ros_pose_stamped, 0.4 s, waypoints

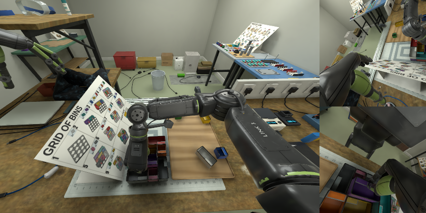R 247 52 79, 2 -4 -100, -99 13 -3, 0, tips 15 40 125, 17 51 125, 7 44 64, -10 42 57, -21 41 52. L 397 337 387, 0 0 -100, -69 72 0, 96, tips 15 12 123, 21 -106 124, 4 -106 125, -13 -107 122, -28 -104 102. Base. Camera 104 0 537, 72 -3 -69, -4 -100 0
right_pose: {position: {x: 0.2470, y: 0.0516, z: 0.0787}, orientation: {x: 0.658, y: -0.753, z: 0.023, w: 0.004}}
right_gripper: {position: 0.0000}
right_thumb: {thumb_x: 0.0146, thumb_y: 0.0395, thumb_z: 0.1246}
right_index: {index_x: 0.0167, index_y: 0.0510, index_z: 0.1255}
right_middle: {middle_x: 0.0067, middle_y: 0.0443, middle_z: 0.0644}
right_ring: {ring_x: -0.0097, ring_y: 0.0419, ring_z: 0.0575}
right_little: {little_x: -0.0215, little_y: 0.0408, little_z: 0.0524}
left_pose: {position: {x: 0.3966, y: 0.3370, z: 0.3872}, orientation: {x: 0.374, y: -0.927, z: 0.000, w: 0.001}}
left_gripper: {position: 0.0960}
left_thumb: {thumb_x: 0.0151, thumb_y: 0.0120, thumb_z: 0.1231}
left_index: {index_x: 0.0211, index_y: -0.1057, index_z: 0.1242}
left_middle: {middle_x: 0.0040, middle_y: -0.1062, middle_z: 0.1253}
left_ring: {ring_x: -0.0125, ring_y: -0.1069, ring_z: 0.1215}
left_little: {little_x: -0.0281, little_y: -0.1044, little_z: 0.1022}
base: {forward: 0.0000, left: 0.0000, turn_left: 0.000}

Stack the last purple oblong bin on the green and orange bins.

right_pose: {position: {x: 0.2470, y: 0.0516, z: 0.0827}, orientation: {x: 0.658, y: -0.753, z: 0.021, w: 0.007}}
right_thumb: {thumb_x: 0.0166, thumb_y: 0.0504, thumb_z: 0.1210}
right_index: {index_x: 0.0178, index_y: 0.0446, index_z: 0.1231}
right_middle: {middle_x: 0.0067, middle_y: 0.0438, middle_z: 0.0651}
right_ring: {ring_x: -0.0099, ring_y: 0.0413, ring_z: 0.0579}
right_little: {little_x: -0.0208, little_y: 0.0400, little_z: 0.0532}
left_pose: {position: {x: 0.3963, y: 0.3370, z: 0.3873}, orientation: {x: 0.375, y: -0.927, z: 0.004, w: 0.000}}
base: {forward: -0.0004, left: 0.0001, turn_left: 0.000}
